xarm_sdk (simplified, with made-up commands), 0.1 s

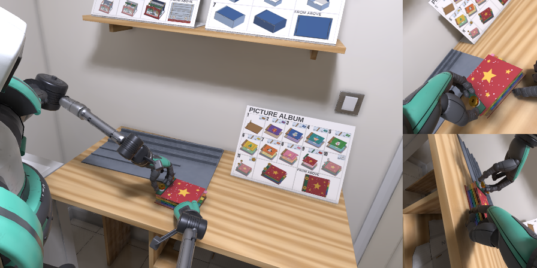R 478 123 0, 40 20 -90, 0 98 22, 0, tips 33 78 94, 29 110 122, 6 40 64, -10 37 59, -22 37 54. L 439 276 66, 4 2 -100, -92 -39 -4, 31, tips 15 -24 125, 24 -70 125, 6 -70 125, -10 -40 66, -21 -39 59. Base. Camera 171 -475 679, 42 78 -45, 89 -44 8
right.set_servo_cartesian([477.7, 123.3, 0.3, 166.5, 23.0, 174.8])
right.set_gripper_position(0)
right.move_thumb(32.9, 77.8, 94.2)
right.move_index(28.8, 109.8, 121.6)
right.move_middle(5.6, 40.2, 64.3)
right.move_ring(-9.9, 37.2, 59.2)
right.move_little(-21.6, 37.2, 54.2)
left.set_servo_cartesian([438.5, 276.5, 66.0, -177.6, 0.3, -66.9])
left.set_gripper_position(274)
left.move_thumb(14.8, -24.2, 124.5)
left.move_index(24.0, -69.9, 125.3)
left.move_middle(5.9, -70.4, 124.9)
left.move_ring(-10.1, -40.1, 65.8)
left.move_little(-21.1, -39.2, 59.1)
base.move(0.0, 0.0, 0.0)

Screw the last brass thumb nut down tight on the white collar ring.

right.set_servo_cartesian([478.0, 123.0, -0.3, 166.6, 23.0, 174.9])
right.move_thumb(33.1, 78.0, 94.3)
right.move_index(28.6, 108.5, 122.1)
right.move_middle(5.7, 39.7, 64.3)
right.move_ring(-10.0, 37.2, 59.1)
right.move_little(-21.6, 37.1, 54.6)
left.set_servo_cartesian([438.5, 274.9, 65.7, -177.3, 0.7, -38.9])
left.set_gripper_position(276)
left.move_thumb(14.8, -24.0, 124.6)
left.move_index(24.0, -69.8, 125.3)
left.move_middle(5.9, -70.2, 124.8)
left.move_ring(-10.2, -40.1, 65.9)
left.move_little(-21.6, -39.3, 58.9)
base.move(0.0, -0.1, 0.0)
